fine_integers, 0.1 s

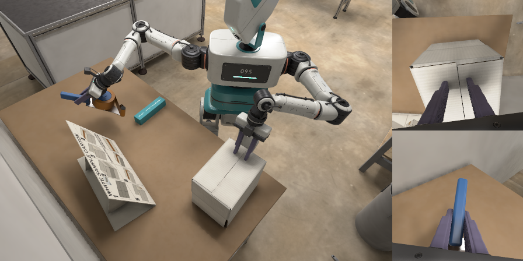R 183 -778 959, 6 -78 -63, -100 -7 -1, 22. L 450 -3 988, 22 -15 -96, 56 83 0, 39. Base. Camera 1043 -171 1853, -63 -2 -78, -7 100 3
18316,-77800,95937,17497,-16499,8531,2172,44969,-337,98774,8377,27561,-1106,3948,0,0,0

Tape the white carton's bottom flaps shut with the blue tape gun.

21111,-73769,99935,19167,-14253,8169,3,45121,-340,97942,8418,27579,-1102,3944,0,0,1
